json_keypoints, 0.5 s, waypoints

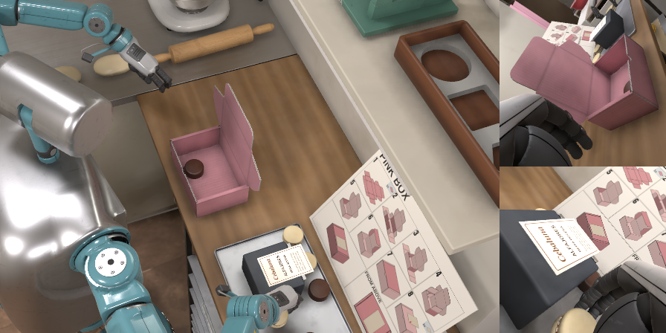R 343 -379 973, 0 0 -100, 100 6 0, 45, tips 16 14 125, 21 74 125, 4 75 125. L 409 291 1061, 30 -6 -95, -35 92 -17, 36, tips 15 -21 124, 21 -72 125, 4 -72 125. Base. Camera -64 -740 2353, 35 44 -83, 83 -55 6
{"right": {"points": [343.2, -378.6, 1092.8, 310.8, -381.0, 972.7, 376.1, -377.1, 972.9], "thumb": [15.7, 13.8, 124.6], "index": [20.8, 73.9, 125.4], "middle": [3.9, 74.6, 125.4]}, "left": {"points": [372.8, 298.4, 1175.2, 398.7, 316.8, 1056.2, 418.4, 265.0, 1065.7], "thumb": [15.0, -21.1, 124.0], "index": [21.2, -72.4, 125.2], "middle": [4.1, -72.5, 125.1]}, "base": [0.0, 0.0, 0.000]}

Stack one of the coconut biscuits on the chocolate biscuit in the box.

{"right": {"points": [369.7, -330.6, 1175.9, 346.8, -339.7, 1055.8, 394.2, -322.3, 1056.1], "thumb": [16.3, 26.2, 122.7], "index": [20.5, 67.4, 124.3], "middle": [4.2, 69.2, 124.3]}, "left": {"points": [372.7, 298.4, 1175.3, 398.7, 316.9, 1056.2, 418.4, 264.9, 1065.8], "thumb": [14.9, -21.1, 124.0], "index": [21.6, -73.1, 125.6], "middle": [4.1, -72.6, 125.0]}, "base": [-0.1, -0.1, 0.000]}
